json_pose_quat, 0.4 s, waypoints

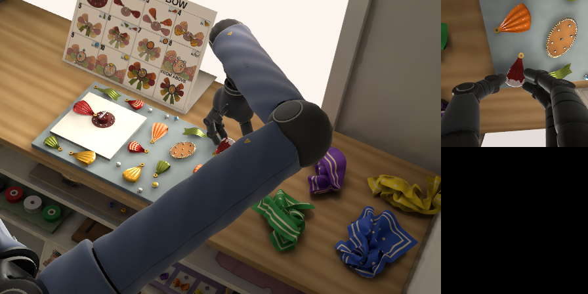R 803 62 60, 0 0 -100, -21 98 0, 33, tips 0 -28 177, 15 27 178, -15 28 178. Camera -128 -841 1416, 48 48 -73, 76 -64 8
{"arm": {"position": [0.803, 0.062, 0.060], "rotation": [0.001, -0.104, 0.995, 0.001], "gripper": 0.033, "thumb": [0.000, -0.028, 0.177], "index": [0.015, 0.027, 0.178], "middle": [-0.015, 0.028, 0.178]}}

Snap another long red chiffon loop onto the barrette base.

{"arm": {"position": [0.746, 0.132, 0.089], "rotation": [0.002, 0.101, 0.995, 0.001], "gripper": 0.018, "thumb": [0.000, -0.019, 0.174], "index": [0.015, 0.020, 0.176], "middle": [-0.015, 0.019, 0.176]}}
